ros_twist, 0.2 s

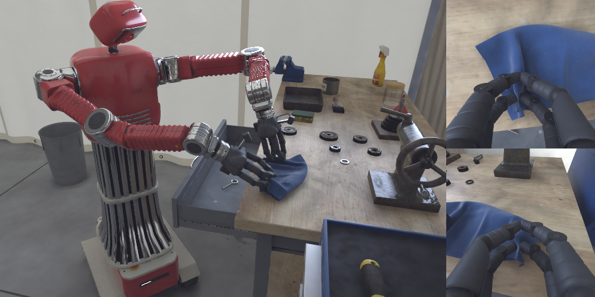R 768 221 208, 48 72 -50, 83 -55 1, 0, tips 18 -4 148, 18 6 149, -18 4 146, -18 -13 147. L 651 355 184, 27 20 -94, 60 -80 0, 0, tips 18 5 147, 18 -5 148, -18 -10 147, -18 5 148. Camera 1447 -352 744, -76 47 -45, 52 85 1

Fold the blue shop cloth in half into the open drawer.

right_twist: {linear: {x: -0.004, y: -0.001, z: 0.066}, angular: {x: 0.02, y: 0.00, z: 0.02}}
right_gripper: {position: 0.000}
right_thumb: {thumb_x: 0.000, thumb_y: 0.000, thumb_z: 0.000}
right_index: {index_x: 0.000, index_y: 0.000, index_z: 0.000}
right_middle: {middle_x: 0.000, middle_y: 0.000, middle_z: 0.000}
right_ring: {ring_x: 0.000, ring_y: 0.000, ring_z: 0.000}
left_twist: {linear: {x: -0.004, y: 0.003, z: 0.091}, angular: {x: 0.00, y: 0.00, z: 0.00}}
left_gripper: {position: 0.000}
left_thumb: {thumb_x: 0.000, thumb_y: 0.000, thumb_z: 0.000}
left_index: {index_x: 0.000, index_y: 0.000, index_z: 0.000}
left_middle: {middle_x: 0.000, middle_y: 0.000, middle_z: 0.000}
left_ring: {ring_x: 0.000, ring_y: 0.000, ring_z: 0.000}
